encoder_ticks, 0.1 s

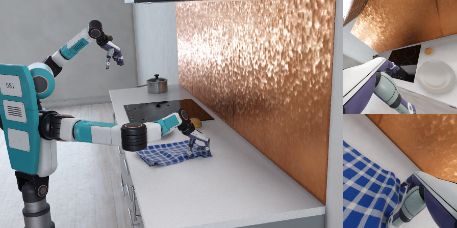R joints 80 87 -76 94 61 -63 51, 505 -587 926, 0 0 -100, 79 -62 0, 52, tips 14 -3 122, 15 93 121, 6 36 86, -9 31 77, -18 32 69. L joints 128 4 -69 61 75 -105 54, 560 -54 1314, 0 0 -100, -100 0 0, 93, tips 15 10 122, 21 -103 119, 4 -105 123, -13 -106 119, -28 -102 98. Torso joints 335. Camera -1073 -1523 1615, 80 55 -26, 56 -83 -5
2959,3042,1187,3113,2745,1327,2632,52,14,-3,122,15,93,121,6,36,86,-9,31,77,-18,32,69,3502,2094,1261,2739,2905,851,2661,93,15,10,122,21,-103,119,4,-105,123,-13,-106,119,-28,-102,98,335

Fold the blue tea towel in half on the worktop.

2949,3058,1180,3135,2712,1358,2662,35,16,9,123,15,84,123,6,34,82,-9,30,74,-16,31,66,3502,2092,1260,2736,2904,852,2659,93,15,10,122,21,-103,119,4,-105,123,-13,-106,119,-28,-102,98,335
